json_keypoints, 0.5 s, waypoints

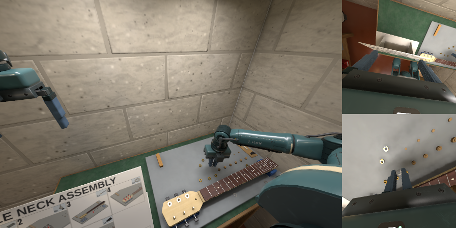R 371 -372 74, 1 1 -100, -35 -94 -2, 14. L 414 184 448, 0 0 -100, 0 -100 0, 110. Base. Head -22 32. Camera 112 -34 610, 79 -32 -53, -37 -93 0
{"right": {"points": [369.8, -373.2, 194.3, 377.1, -355.5, 74.6, 365.0, -387.7, 74.0]}, "left": {"points": [413.8, 183.8, 568.1, 413.8, 118.9, 448.1, 413.8, 248.9, 448.1]}, "base": [0.0, 0.0, 0.000], "head": [-0.383, 0.560]}

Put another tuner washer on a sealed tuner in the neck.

{"right": {"points": [295.1, -204.1, 230.7, 301.2, -186.8, 111.1, 290.2, -215.9, 110.4]}, "left": {"points": [413.9, 183.7, 568.4, 413.9, 118.8, 448.4, 413.9, 248.8, 448.4]}, "base": [0.0, 0.1, 0.000]}
